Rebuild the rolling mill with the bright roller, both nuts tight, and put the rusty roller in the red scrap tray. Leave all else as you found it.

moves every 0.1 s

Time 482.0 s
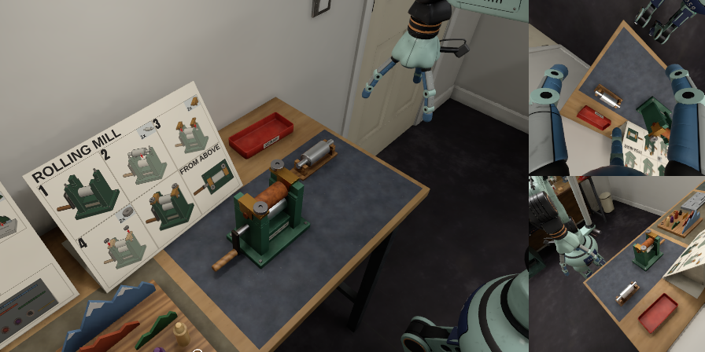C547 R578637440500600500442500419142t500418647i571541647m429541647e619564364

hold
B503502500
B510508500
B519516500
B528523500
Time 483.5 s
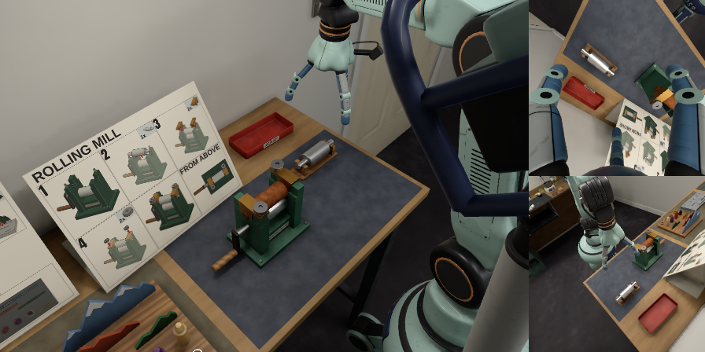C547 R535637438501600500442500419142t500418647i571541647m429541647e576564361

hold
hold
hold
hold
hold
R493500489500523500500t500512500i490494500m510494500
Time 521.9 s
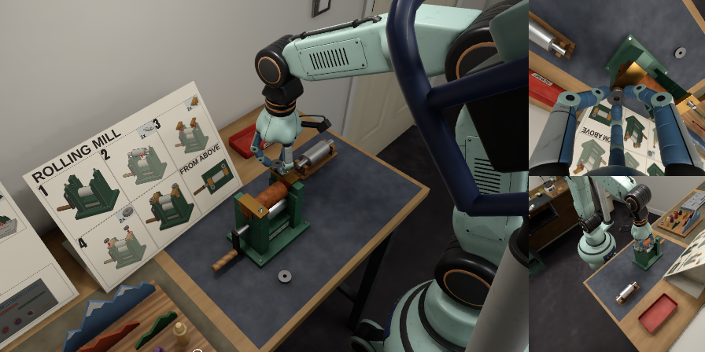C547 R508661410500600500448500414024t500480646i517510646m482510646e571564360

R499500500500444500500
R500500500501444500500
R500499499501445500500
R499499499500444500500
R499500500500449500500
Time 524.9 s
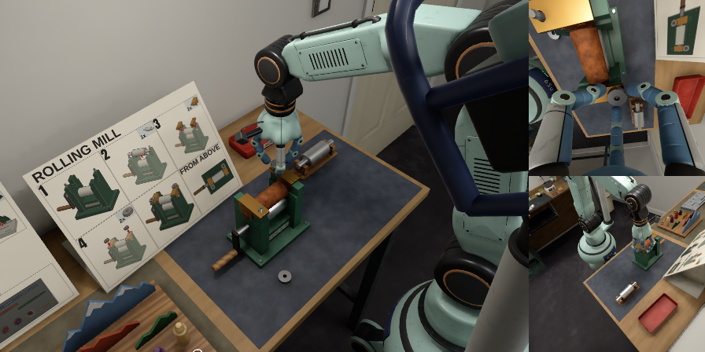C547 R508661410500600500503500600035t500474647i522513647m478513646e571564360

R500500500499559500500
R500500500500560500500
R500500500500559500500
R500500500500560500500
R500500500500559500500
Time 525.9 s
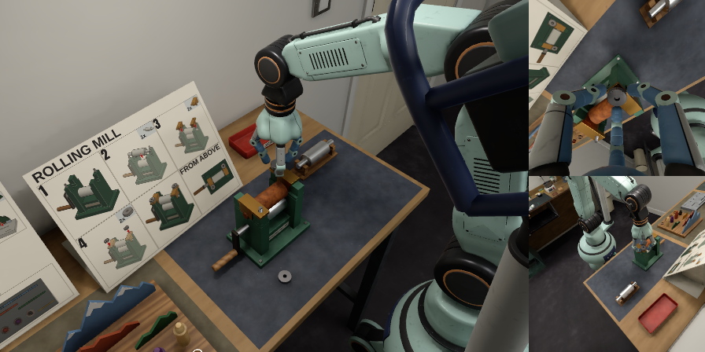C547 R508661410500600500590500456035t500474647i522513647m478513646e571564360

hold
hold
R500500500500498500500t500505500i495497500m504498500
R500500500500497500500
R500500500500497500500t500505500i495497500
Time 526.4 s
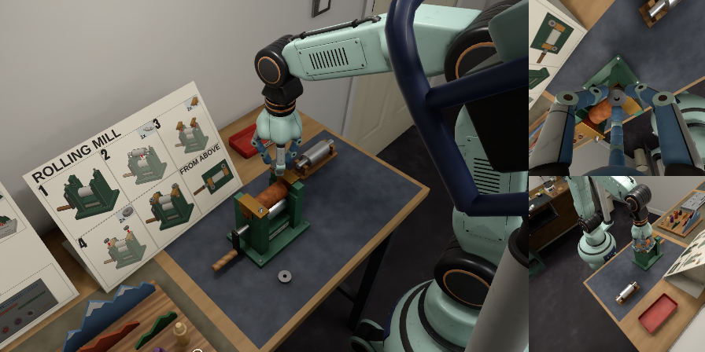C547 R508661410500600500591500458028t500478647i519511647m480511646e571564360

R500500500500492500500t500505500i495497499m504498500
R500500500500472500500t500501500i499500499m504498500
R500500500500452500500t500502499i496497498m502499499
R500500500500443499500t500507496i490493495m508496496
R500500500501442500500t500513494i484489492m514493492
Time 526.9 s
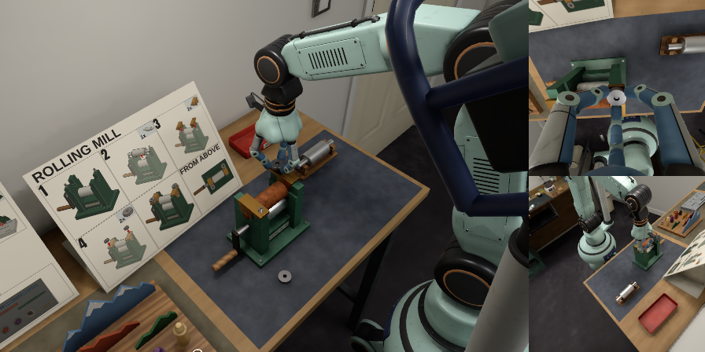C547 R508661410500600500596500528025t500480646i517511647m482510646e571564360

R500500500500441500500t500514494i483489491m516492492
R500500500500440500500i484489491
R500500500500440500500
R500499500500441500500
R500500500501442500500i484488491
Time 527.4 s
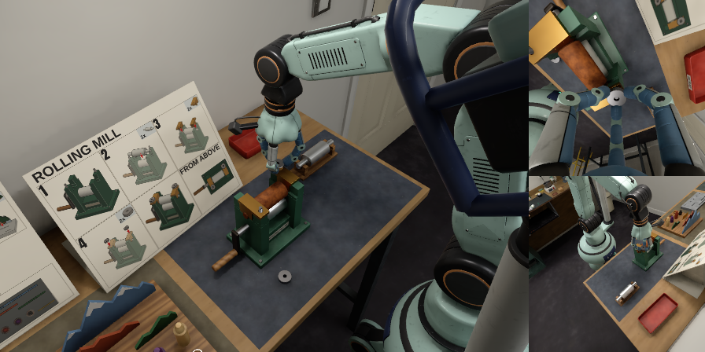C547 R508661410500600500527500596024t500480646i516510647m482509646e571564360

R500500500501440500500
R500499500500440500500
R500500500500441499500
R500500500500440499500
R500500500500441500500
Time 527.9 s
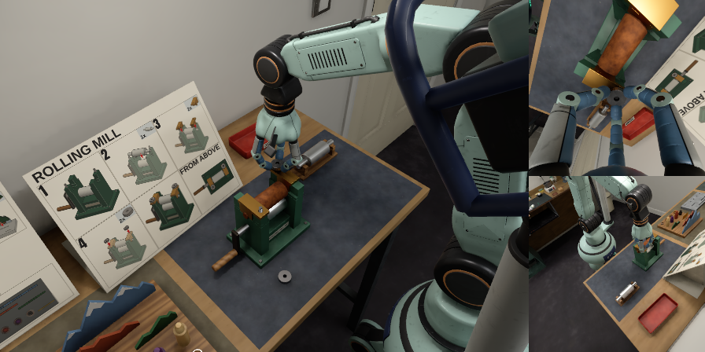C547 R508661410500600500418500558023t500480646i516510647m482509646e571564360

R500500500500442500500
R500499500501440500500
R500500500501440500500i485488491m516493492
R500500500500441500500
R500500500500440500500
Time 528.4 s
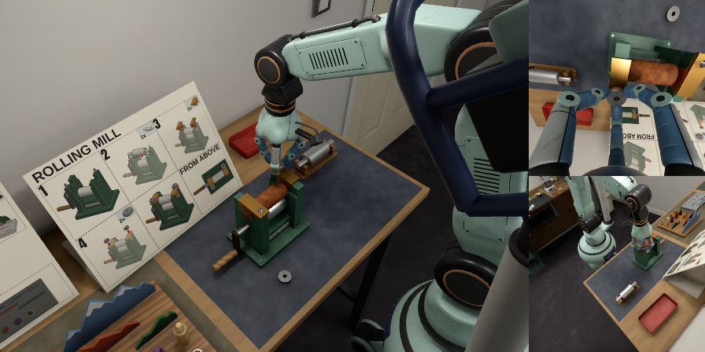C547 R508661410500600500412500452023t500480646i517509647m483510646e571564360

R500500500501440500500
R500499500501441500500
R500500500500442499500
R500500500500441500500
R500500500501441500500
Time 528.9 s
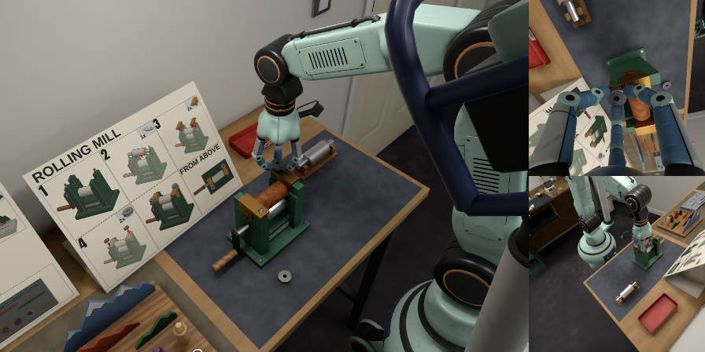C547 R508660410500600500494500400023t500480646i517509647m483510646e571564360

R500500500501441500500
R500499500500446500500
R500500500500466500500
hold
R500500500500498500500t500511495i486491493m512494494
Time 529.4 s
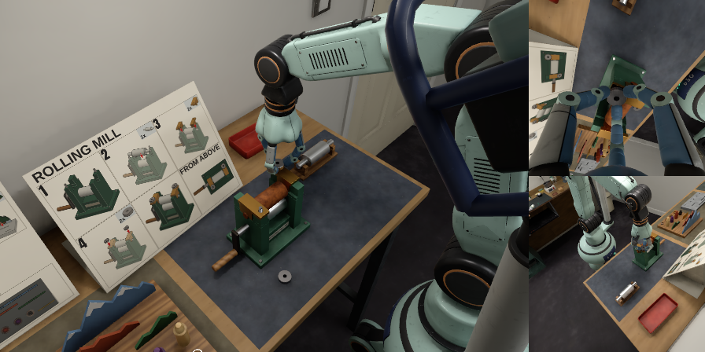C547 R508660410500600500564500423023t500480646i517509647m483510646e571564360

Rt500509496i489492494m510495495
hold
Rt500507497i491494496m508496497
R500500500500502500500t500502499i497498499m503499499
R500500500500507500500t500499500i501500500m499500500
R500500500500527500500t500497500i503501500m497501500
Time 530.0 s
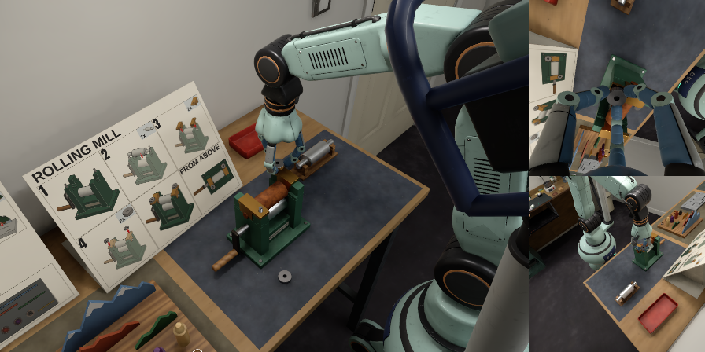C547 R508660410500600500560500420026t500479647i518510647m482511646e571564360

R500500500500547500500t500496500i503502500m496502500
R500500500500556501500
R500500500500560501500i503502500
R500500500499560500500
R499500500499559500500
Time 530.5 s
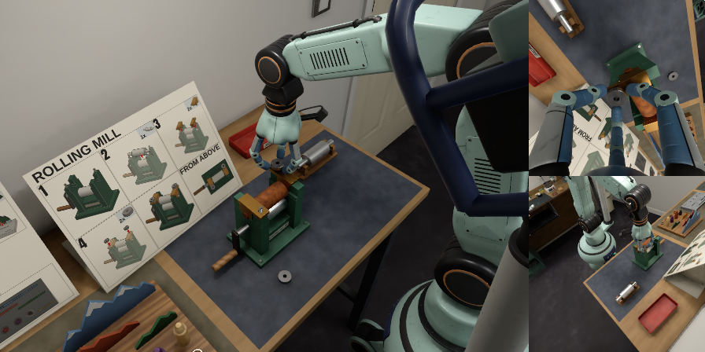C547 R508660410500600500464500407034t500475647i522512647m478513646e571564360

R499500500500559500500t500499500
R500500500500559500500
R501500500499560500500i500501499
R500500500499559500500
R500500500500559500500
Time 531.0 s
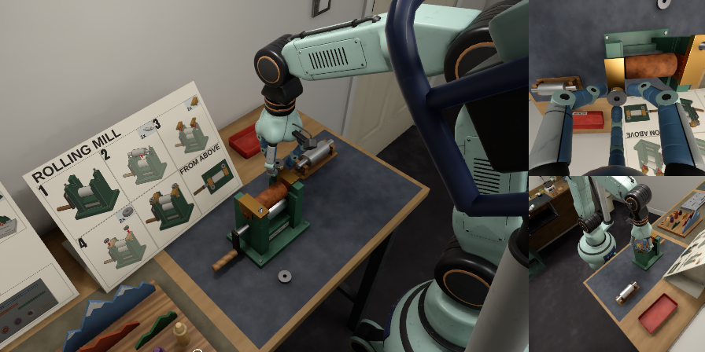C547 R508660410500600500402500481035t500474647i523513647m478513646e571564360

R500500500500559500500
R500500500500560501500
R500501500500560501500
R500500500499558500500
R500500500499559500500
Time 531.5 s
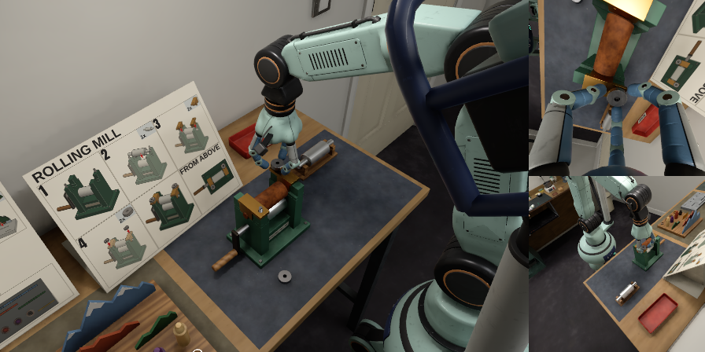C547 R508660410500600500450500586036t500474647i523513646m478513646e571564360

R500500500500559500500
R500500500500560500500
R500500500500560501500
R500500500500560501500
R500500500500559500500
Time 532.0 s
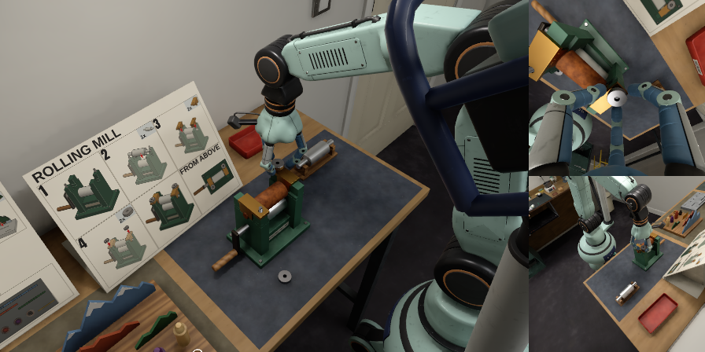C547 R508660410500600500547500588036t500474647i523513646m478513646e571564360

R500500500500559500500
R500500500500560500500
R500500500499559500500
R500500500499559500500
R500501500500555500500
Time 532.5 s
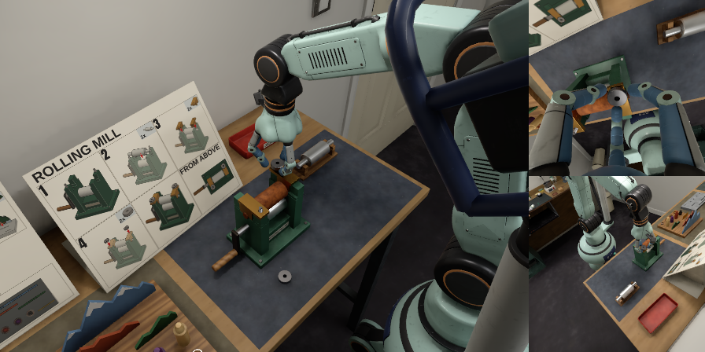C547 R508660410500600499599500485036t500474647i523513646m478513646e571564360

R500500500501534500500
R500500500500512500500
hold
hold
R500500500500499500500t500505500i497498500m504498500
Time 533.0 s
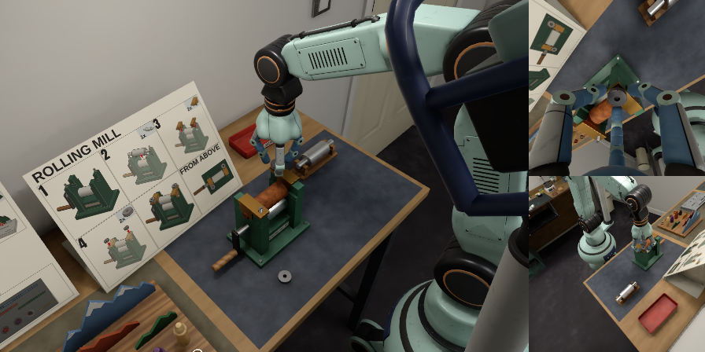C547 R508661410500600500590500456036t500474647i523513646m478513646e571564360

R500500500500498500500
R500500500500496500500t500505500i497498500
R500500500500492500500t500505500i497498500m504498500
R500500500501473500500t500505500i497498500m504498500
R500500500501452500500t500499500i496498500m499500500
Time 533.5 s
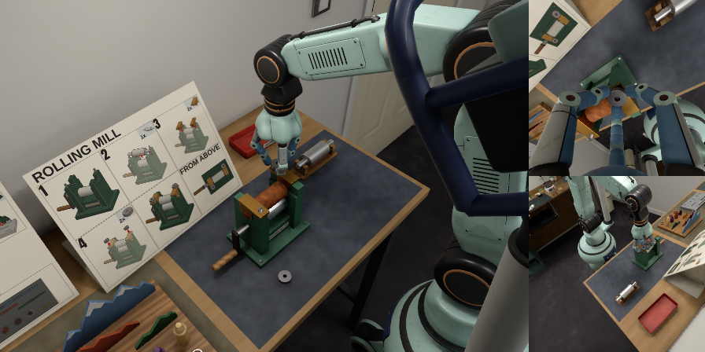C547 R507661410500600500597500476026t500480647i519511646m481510647e571564360

R501500500500443500500t500503498i497498499m504498498
R501500500500441500500t500509496i492495496m511495495
R500500500500441500500t500514494i487491493m517492492
R500500500500442500500t500515493i486491492m518492491
R500500500500442500500t500514494m517491491
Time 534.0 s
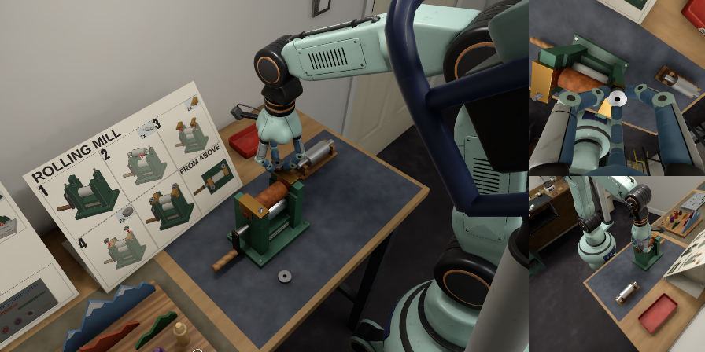C547 R508661410500600500574500567024t500481646i518511646m483510646e571564360

R500499500501441500500i486491492
R500499500501441500500
R500499500500440500500
R500499501500440500500
R500500501500441500500
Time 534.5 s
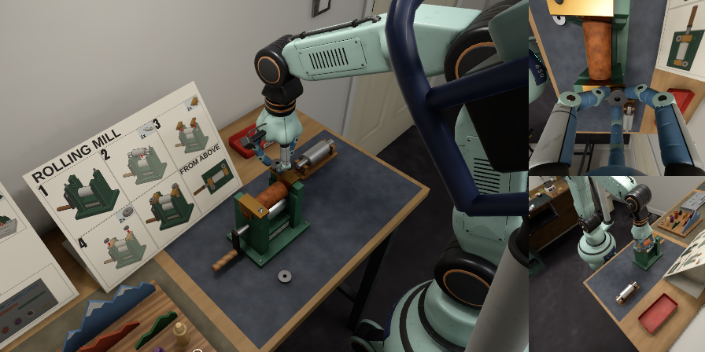C547 R508661410500600500461500592024t500481646i517511646m483510646e571564360

R499499500501441500500
R499499500501440500500
R499500500500441500500
R499500500500442499500
R499499500501441500500
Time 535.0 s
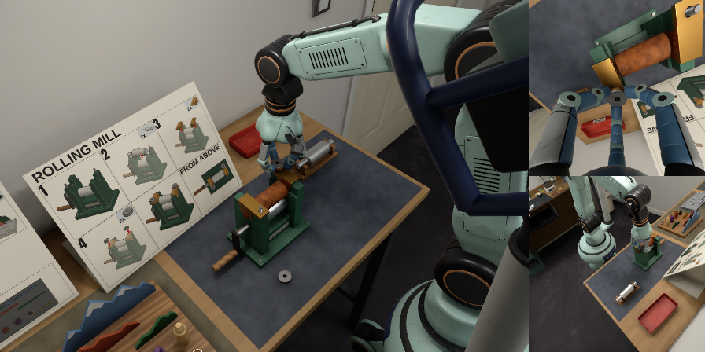C547 R508661410500600500400500505024t500481647i517511646m483510646e571564360

R499499500501441500500
R500499499500440500500
R499500499500442500500
R500500499500441500500
R500499499501441500500i487490493m516491492
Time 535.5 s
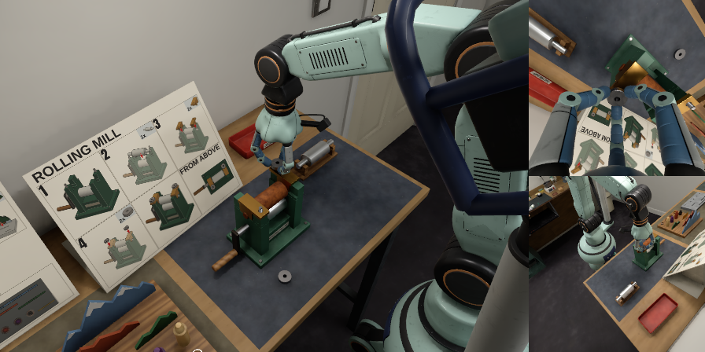C547 R508660410500600500451500413024t500481647i517510646m483510646e571564360

R500499499501440500500
R500499499500440500500
R500500500500442499500
R500500500500445500500
R500499499500466500500
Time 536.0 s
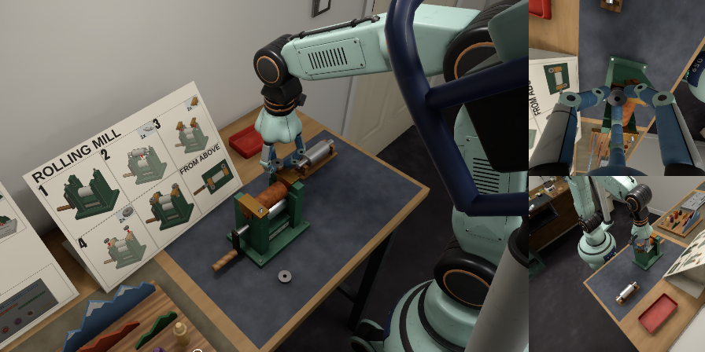C547 R507660410500600500547500412024t500481647i518510646m483510646e571564360

R501500500500488500500
Rt500512495i488493494m512492494
Rt500510496i490494495m511493495
Rt500508497i491495496m509494496
R500500500500502500500t500503499i497498499m503498499
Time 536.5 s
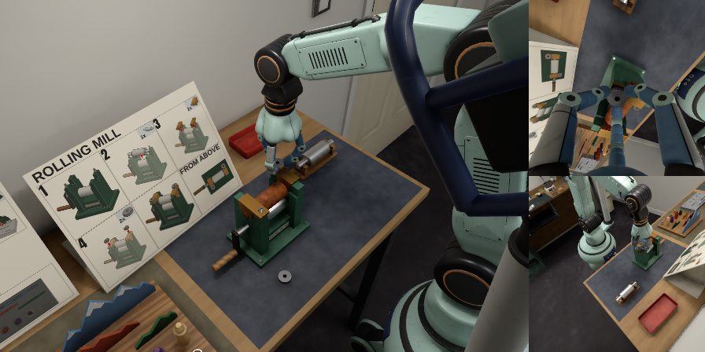C547 R508660410500600500564500423024t500480647i518510646m483510647e571564360

R500500500500506500500t500499500i501500500m499500500
R500500500500524500500t500497500i503501500m498502500
R500500500500542500500t500496500i504502500m496502500
R500500500500551500500i503502500
R500500500500552500500t500497500i501501500
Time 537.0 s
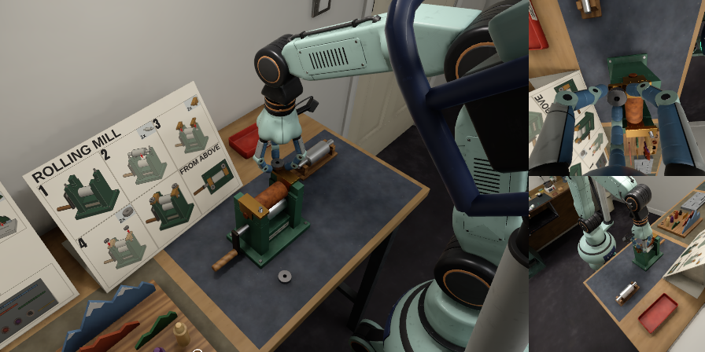C547 R508660410500600500505500400033t500476647i522511646m479512647e571564360

R500500500500552500500
R500500500499553500500i499501500
R500500500499552500500
R500500500500552500500i500501500
R500500500500551500500
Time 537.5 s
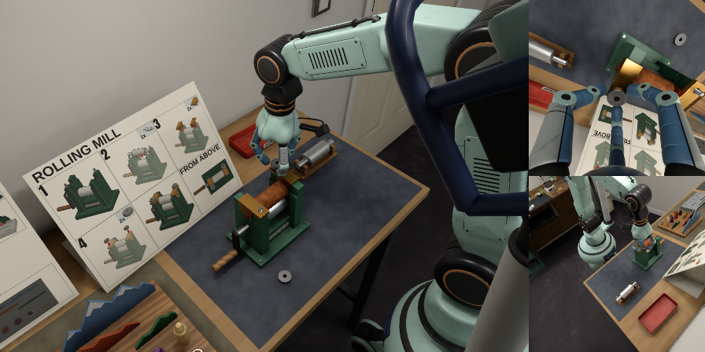C547 R508660410500600500426500433035t500474647i522513646m479513647e571564360

R500500500500553500500
R500500500500552500500
R500500500500552501500
R500500500499553501500
R500500500499553500500
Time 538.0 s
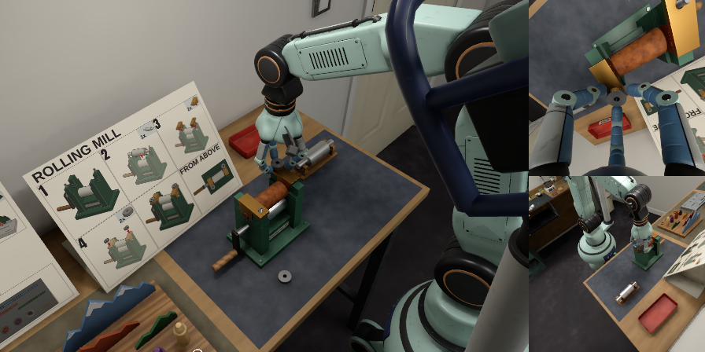C547 R508660410500600500407500536035t500474647i522513646m479513647e571564360

R500501500500552500500
R500501500500548500500
R500500500500530500500
R500500500500511500500
R500500500
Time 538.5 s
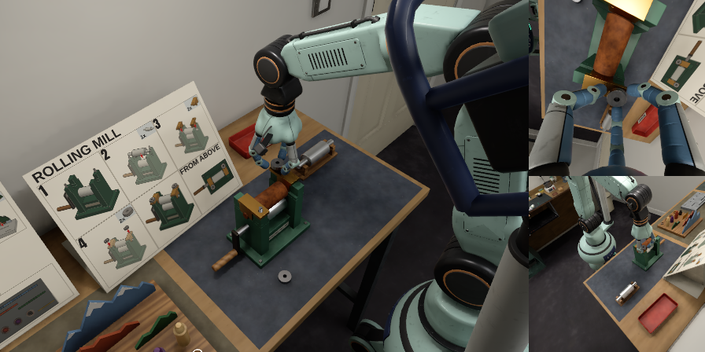C547 R508661410500600500440500580035t500474647i522513646m479513647e571564360

hold
Rt500506499i496498500m505497499
R500500500500499500500
R500500500500498500500t500506500m505497500
R500500500500496500500t500501500i496498500m499500500
R500500500500492500500t500499500i496498500m499500500
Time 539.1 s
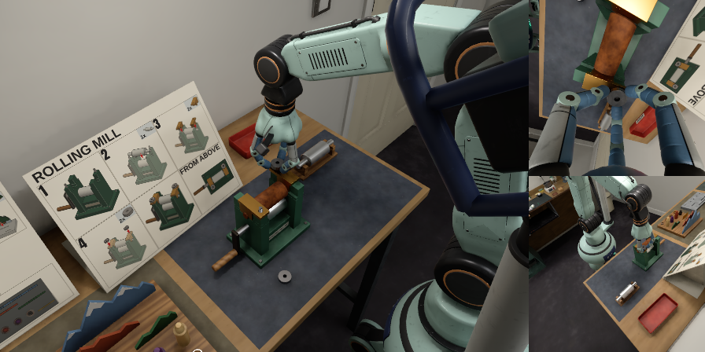C547 R508660410500600500436500577027t500479647i518511647m481511647e571564360

R500500500500473500500t500504498i497498498m505497498
R500500500500452500500t500509497i492495496m512494496
R500500500500443500500t500512495i490492494m515492493
R500500500500441500500t500513495i488491494m515492493
R500500500500440500500t500513494i486490492m516491491
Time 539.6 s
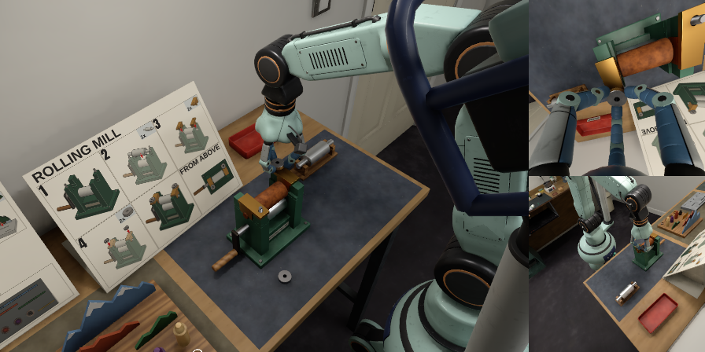C547 R508661410500600500400500496024t500480647i517511646m483510647e571564360

R500500500501440500500t500514494i486490492m517490491
R500499500501440500500
R500499499501440500500
R500500500500440499500
R500500500500440499500
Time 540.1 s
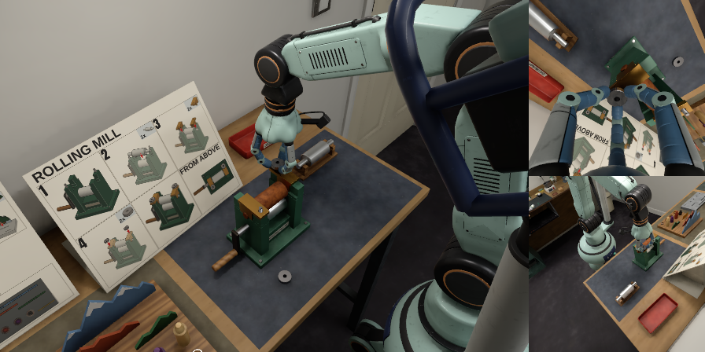C547 R508660410500600500461500408024t500480646i518510646m484510646e571564360

R500500500500441500500
R500500500501441500500
R500499500501442500500
R500499500500446500500i485491492m515489492
R501498500500465500500
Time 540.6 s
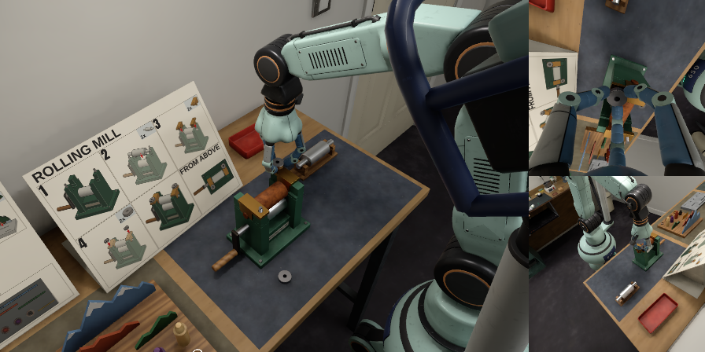C547 R508660410500600500560500420024t500480646i518510646m484510646e571564360

R501498500500487500500
R500498500t500512495i487492493m513491493
Rt500510496i490494495m510492495
hold
hold
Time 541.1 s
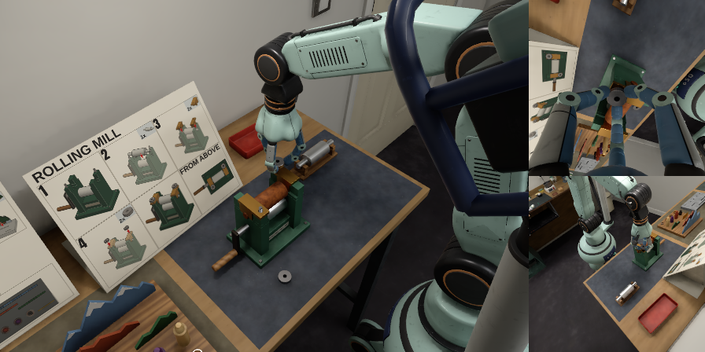C547 R508660410500600500564500423024t500480647i518510646m483510647e571564360

R500496500
R501491500
R508486503500504500500
R518485506500509500500
R531490511500517500500
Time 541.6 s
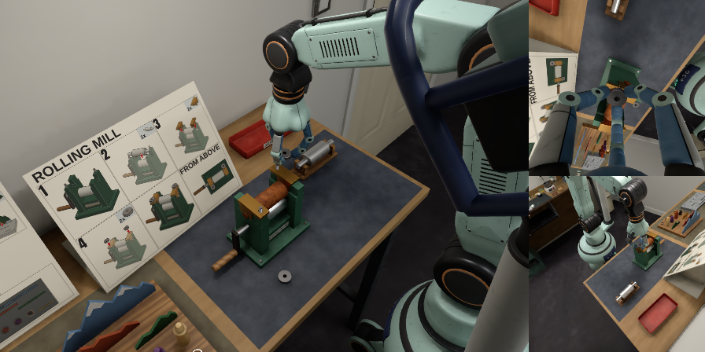C547 R513654412500600500556500417024t500480647i518510646m483510647e574563357

R543497516500524500500
R552500519500528500500i489493495m511491494
R555501520500530499500t500512495i487492494m513490493
R555505520500532499500t500513494i486491492m514489491
R552514519500533499500t500514494i485491492m515489491
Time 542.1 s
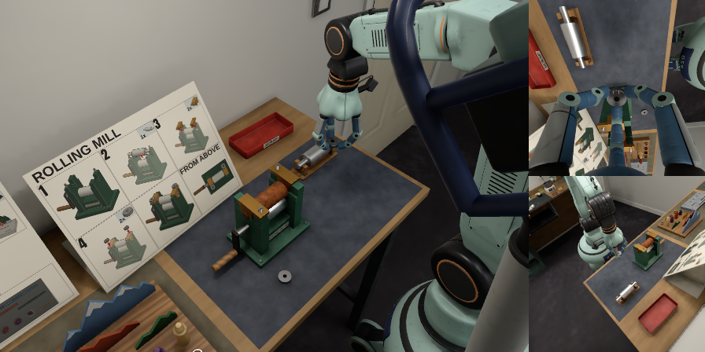C547 R541655422499600500504500400024t500480647i517510646m483509646e581561351

R538531514500532499500
R523548509500531499500
R510557505500526499500
R502557502501519499500
R500553500501510499500
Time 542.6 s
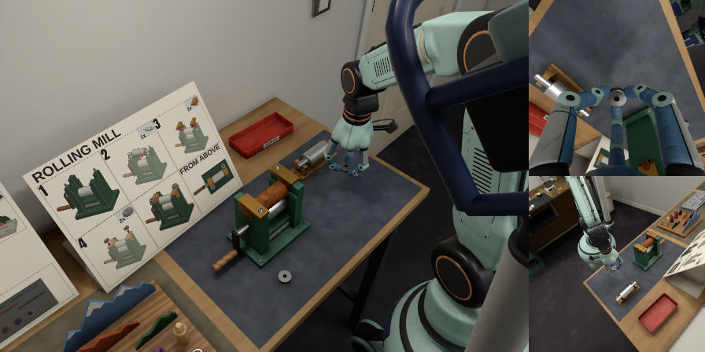C547 R550682425500600500459500409024t500480647i517510646m483509646e577563361

R500548499
R500540500
R500533500
R500524500
R500516500
